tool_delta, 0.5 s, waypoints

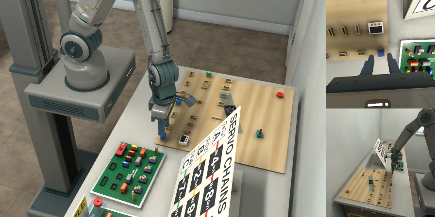R 5 924 927, 0 100 0, -30 0 -95, 33. Base. Camera 1835, 0 67 74, 100 0 0

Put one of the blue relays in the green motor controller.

R499501529 B500500500
